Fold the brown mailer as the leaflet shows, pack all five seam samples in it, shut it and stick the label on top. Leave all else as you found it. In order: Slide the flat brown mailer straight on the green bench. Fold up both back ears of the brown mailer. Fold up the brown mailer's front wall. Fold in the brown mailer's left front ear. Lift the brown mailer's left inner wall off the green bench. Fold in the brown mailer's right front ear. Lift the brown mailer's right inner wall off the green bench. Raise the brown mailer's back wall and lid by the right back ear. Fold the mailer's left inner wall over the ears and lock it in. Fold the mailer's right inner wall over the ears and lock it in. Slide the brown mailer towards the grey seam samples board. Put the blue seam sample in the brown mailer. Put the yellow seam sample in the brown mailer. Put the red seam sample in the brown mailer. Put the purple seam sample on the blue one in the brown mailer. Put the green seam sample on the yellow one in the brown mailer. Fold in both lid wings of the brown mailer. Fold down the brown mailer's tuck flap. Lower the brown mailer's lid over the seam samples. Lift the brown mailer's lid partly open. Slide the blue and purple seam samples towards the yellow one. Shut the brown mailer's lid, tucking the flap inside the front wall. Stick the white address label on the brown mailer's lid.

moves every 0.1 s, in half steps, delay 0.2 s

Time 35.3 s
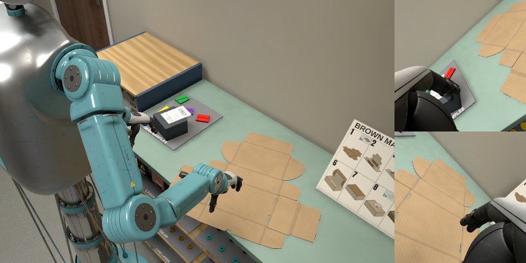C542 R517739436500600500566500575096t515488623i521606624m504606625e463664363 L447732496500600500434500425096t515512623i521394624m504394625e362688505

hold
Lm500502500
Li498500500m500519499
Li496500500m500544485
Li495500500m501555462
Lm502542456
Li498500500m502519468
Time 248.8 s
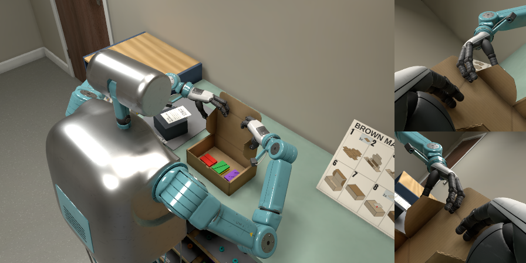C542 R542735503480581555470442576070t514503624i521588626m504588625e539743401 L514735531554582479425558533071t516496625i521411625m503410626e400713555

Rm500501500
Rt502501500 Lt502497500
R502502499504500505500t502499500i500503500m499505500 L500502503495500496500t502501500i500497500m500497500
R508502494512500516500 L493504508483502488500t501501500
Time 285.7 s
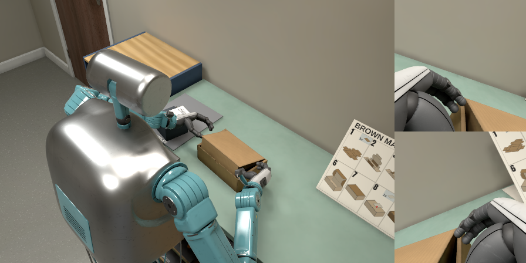C542 R546756485470542585594500533050t514515625i521579625m504580625e523746365 L505756535578542454449500414050t515486624i521421625m504421625e385724547

R518458514t500499500 L517458515
R521458517t499500500e536484517 L521458517t500499500
R522460518 L522460518
R526462520 L526462520e523470520
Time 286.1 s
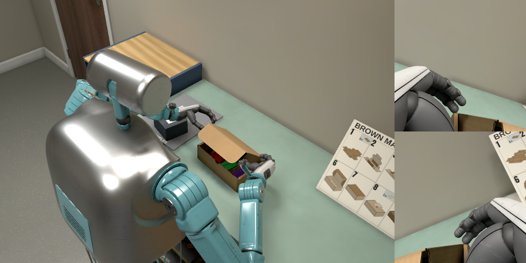C542 R549747488470542586594500533051t515514625i521579625m504580625e530744368 L508747537578542454449500414051t516487624i521421625m504421625e388719550

R526466520 L526464520
R515478513 L515478513
L505492504
Rt501501499 L500498500
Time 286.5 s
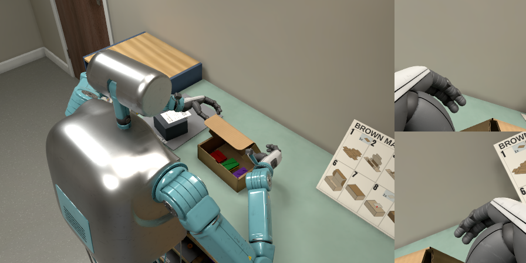C542 R554741492470542585594500533051t515514625i521579625m504580625e536742373 L513741541578542454449500414050t515486624i521421625m504421625e392714554

R500500500
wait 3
R503502500t500499501
hold
R500500500
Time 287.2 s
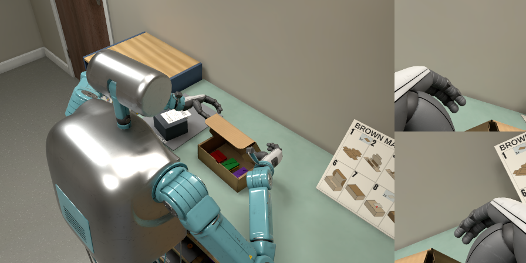C542 R554740492470542586594500533050t515515624i521579625m504580625e536742373 L513740541578542454449500414050t515486624i521421625m504421625e392714554

hold
Lt500500501
R504500495 L496500505t500507501i500494500m500494500
R513500485 L487500515t500514500i500489500m500489500
R518498478502500499500 L479500522501502502500t500517499i500484500m500484500
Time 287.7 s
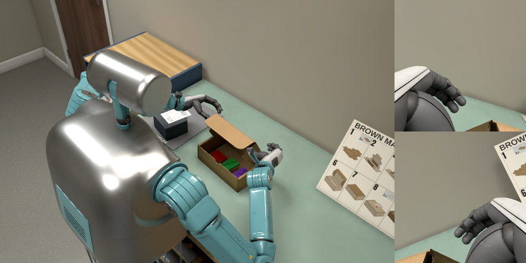C542 R554741492470542586594500533050t515514625i521579625m504580625e536741372 L513740541578542454449500414050t515486625i521421625m504421625e392714554

R514498479505498494500 L475502520502502503500i500487500m500487500
R505494484508496484500 L472504509507504509500
R496490488512494476500 L463508491513508517500t500502500
R488488491514494472500 L458508479520512522500
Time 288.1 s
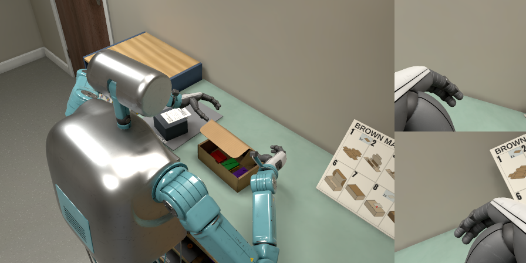C542 R557740487471541586594495534051t515514625i521579625m504580625e536739367 L508741545577544454448500414084t515503624i521404625m504404625e387709554

R487488493514494469500 L458510475520512525500
R487486493515492468500 L456510476520512525500
R487486493517492469500 L456510476521512527500
R487488493515492471500 L458510475521512527500e487466503
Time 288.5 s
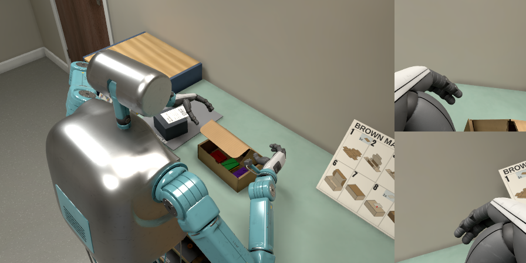C542 R555737486476539589589472537051t515514625i521579625m504580625e531741364 L499743541564562456442502419086t515504624i521402625m504403625e383701555

R488490494514492469500 L458510475520512525500
R488488494515494468500 L456510476520514525500
R488488494517494469500 L458512475521514527500
R487488493515492471500 L458510475521512527500
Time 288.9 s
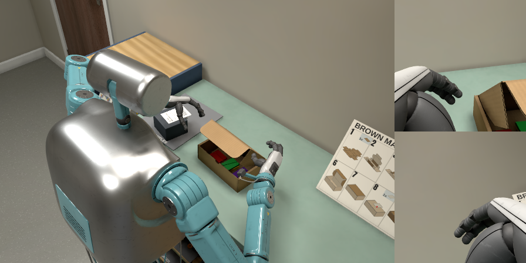C542 R552734484479534592577448537051t515514625i521579625m504580625e526743362 L489746536547579462434503425086t515504624i521402625m504403625e380696555

R489488493514492469500 L459510473520512525500
R488488494514492469500 L468508479515510519500
R488488494515492471500 L485504491507504509500
R491490495513494477500 L496502498
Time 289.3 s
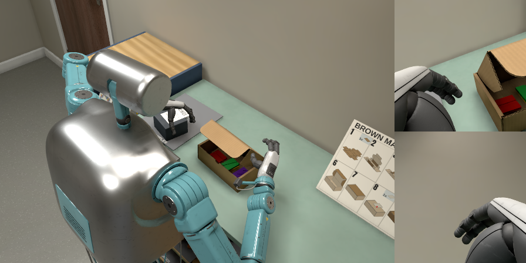C542 R550731483481528594560428534051t515514625i521579625m504580625e524745362 L479749531528591471427501431086t515504624i521402625m504403625e380694555

hold
R500498500500500497500
R500500500
hold
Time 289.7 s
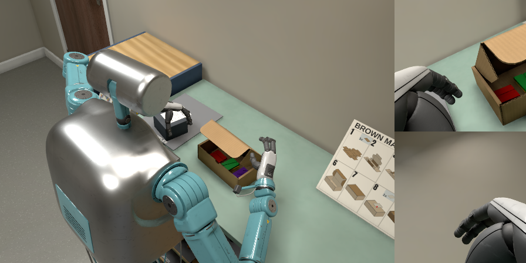C542 R548730482482524595549418530051t515514625i521579625m504580625e523746362 L478749530526593473427500432086t515504624i521402625m504403625e380694555

hold
R485522491
R471542485
R463536498
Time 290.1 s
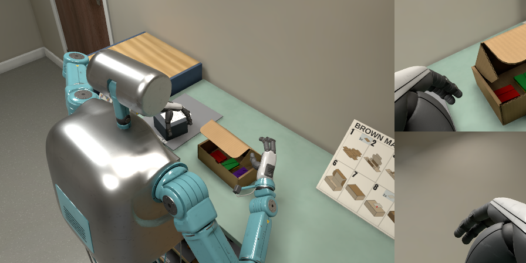C542 R547731481482525595549418531051t515514625i521579625m504580625e521746362 L478749530526593473427500432086t515504624i521402625m504403625e380694555

R465518520
R466506534500498500500
R467498539
R476490528
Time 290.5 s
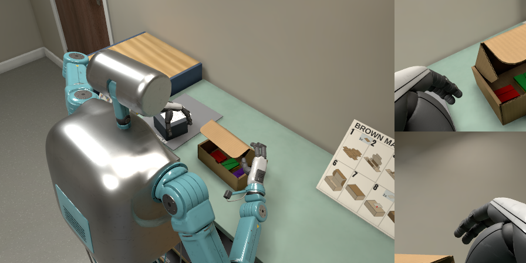C542 R539737484481524595549418530051t515514625i521579625m504580625e515750364 L478749530526593473427500432086t515504624i521402625m504403625e380694555

R489482516
R501476512
R510472513
R515468513t500501499 L505504494501502502500
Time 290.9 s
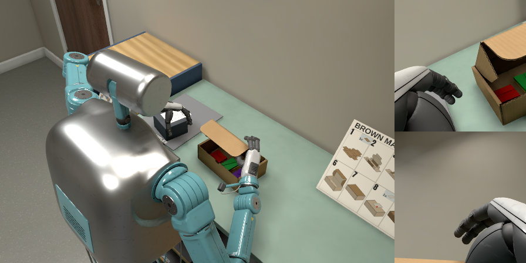C542 R536733489481524595549418531051t515514625i521579625m504580625e516752368 L478749530526593473427500432086t515504624i521402625m504403625e380694555

R518466514 L509508483504502505500
R521468517 L519516460509502508500
R523470517 L529522440511504511500e596520519
R525472519 L536526432514506512500e616522516
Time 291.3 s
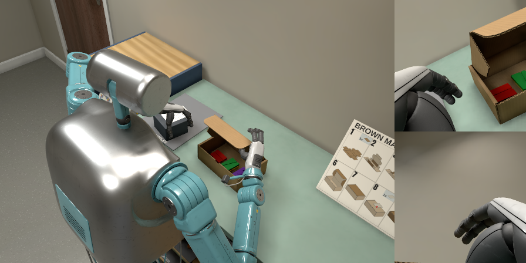C542 R540726492481524595548418531051t515514624i521579625m504580625e523750371 L480751526522594476426500433086t515504624i521402625m504403625e387696557

R525474519t501501500 L536524432514506512500
R525478519 L534520436511506511500
R523478520 L535514437509506508500
R523480520t501502501 L535510440509504505500
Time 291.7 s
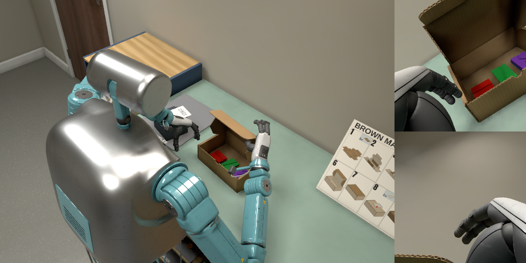C542 R545721496481524595548418531051t515513624i521579625m504580625e530747375 L487756512513598484423500436086t515504624i521402625m504403625e412701558

R523482517 L536506442509504505500e600508473
R516490511 L537504443508506507500
R505496504t501503500 L535504447508506507500
L520504467
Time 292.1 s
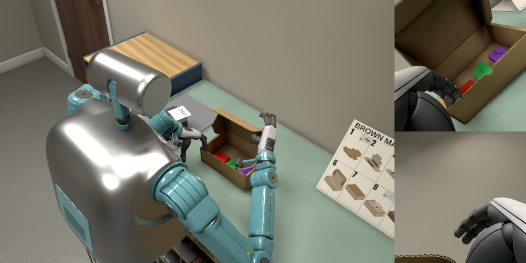C542 R550717500481524595548418531051t515513625i521579625m504580625e535745379 L495758500508599490421500439086t515504624i521402625m504403625e434704552

L506500488
hold
hold
hold
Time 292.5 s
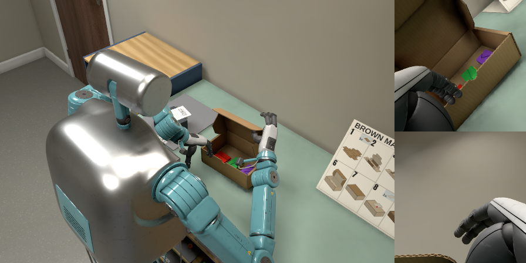C542 R550717500481524595548418531050t515514625i521579625m504580625e535745379 L497758495506599492420500440086t515504624i521402625m504403625e440705549

Rt502502499
L501500502
hold
Rt501502500
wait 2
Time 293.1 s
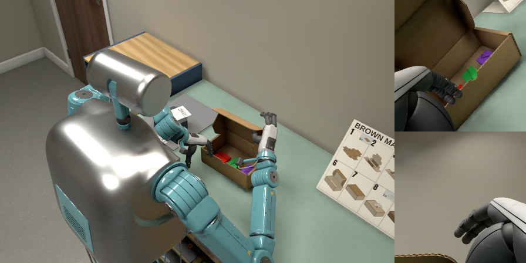C542 R550717500481524595549418531050t516514624i521579625m504580625e535745379 L498758496506599492420500440086t515504624i521402625m504403625e440705549

Rt500502500 L536502510499490498500t500498500i500501500m500501500
L572504520499478498500t500492501i500505501m500503500
L585506525496474498500t500497500i500503500m500502500e540504474
L582506525496474498500t500495500i500504500m500502500e540500474
L576506530498480497500t500489500i500507500m500504500e534500476
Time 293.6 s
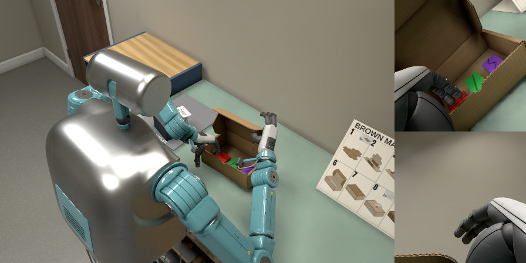C542 R550717500481524595549418531050t515515624i521579625m504580625e535745379 L510759499508599491428500430078t515499625i521406626m504405625e445706546

L571504533500486497500t500502500i500499500m500501500e525500480
Rt500501500 L563504539500492497500i500498500e517498487
L556506540m500499500e514496492
L548514529
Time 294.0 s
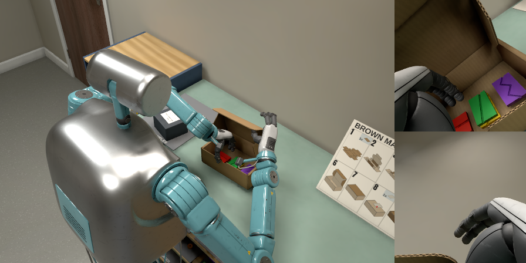C542 R550717500481524595549418531050t515515624i521579625m504580625e535744379 L525760506510599491437500422075t515497625i521407626m504406625e451706541

L541524514
L536536500
L533544490
Rt501501501 L532542485
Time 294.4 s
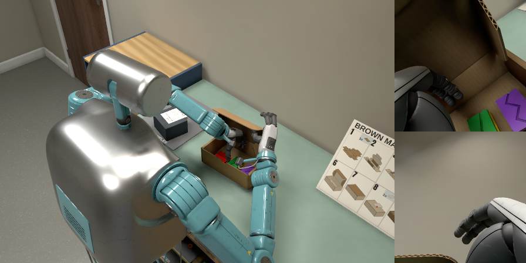C542 R550717500481524595549418531050t515515624i521579625m504580625e535745379 L535765510510599491437500422079t515500625i521407626m504406625e455708538

L532534483
L532524480
Rt501501500 L532518475
L533516474
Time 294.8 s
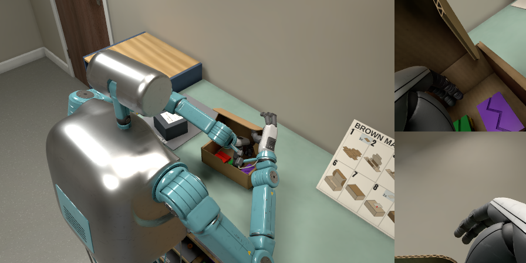C542 R550717500481524595549418531050t515514625i521579625m504580625e535745379 L542773506510599491437500422079t515500625i521407626m504406625e460712530

L530514477e519520460
L518508484e508518474
Rt501501499
L500500500
